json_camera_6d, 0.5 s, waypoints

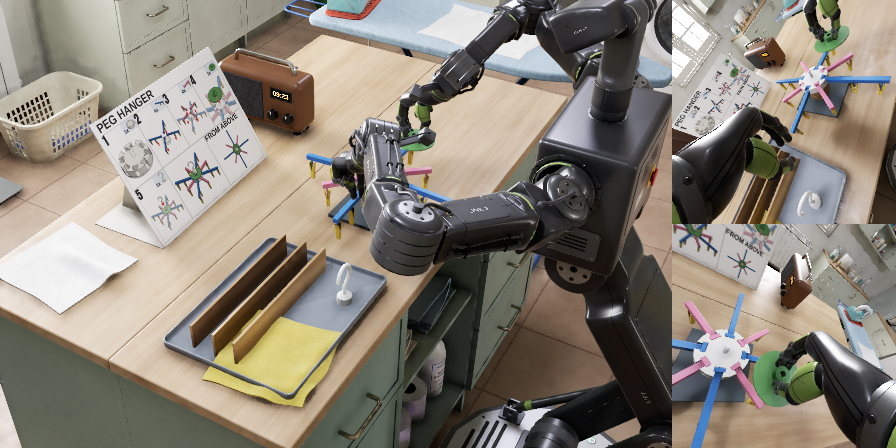R 172 -199 1920, -1 80 60, -62 -47 62, 20, tips 15 29 124, 24 62 125, 6 65 125, -11 43 56, -22 42 51. L 49 -51 1672, -1 80 60, 34 57 -75, 22, tips 15 -28 125, 24 -65 126, 6 -66 125, -10 -40 66, -21 -39 59. Base. Camera 1162, 0 -80 -60
{"right": {"position": [0.172, -0.199, 1.920], "rotation": [-0.784, 0.371, -0.498, -0.621, -0.474, 0.624], "gripper": 0.020, "thumb": [0.015, 0.029, 0.124], "index": [0.024, 0.062, 0.125], "middle": [0.006, 0.065, 0.125], "ring": [-0.011, 0.043, 0.056], "little": [-0.022, 0.042, 0.051]}, "left": {"position": [0.049, -0.051, 1.672], "rotation": [0.939, -0.200, 0.279, 0.343, 0.568, -0.748], "gripper": 0.022, "thumb": [0.015, -0.028, 0.125], "index": [0.024, -0.065, 0.126], "middle": [0.006, -0.066, 0.125], "ring": [-0.010, -0.040, 0.066], "little": [-0.021, -0.039, 0.059]}, "base": [0.000, 0.000, 0.000]}

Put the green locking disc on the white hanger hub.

{"right": {"position": [0.112, -0.177, 1.887], "rotation": [-0.584, 0.477, -0.657, -0.812, -0.360, 0.460], "gripper": 0.005, "thumb": [0.016, 0.049, 0.118], "index": [0.022, 0.053, 0.122], "middle": [0.006, 0.056, 0.122], "ring": [-0.011, 0.043, 0.055], "little": [-0.021, 0.042, 0.051]}, "left": {"position": [0.050, -0.051, 1.672], "rotation": [0.940, -0.199, 0.278, 0.342, 0.568, -0.749], "gripper": 0.022, "thumb": [0.015, -0.028, 0.125], "index": [0.024, -0.065, 0.126], "middle": [0.006, -0.066, 0.125], "ring": [-0.010, -0.040, 0.066], "little": [-0.021, -0.039, 0.059]}, "base": [0.000, 0.000, 0.000]}
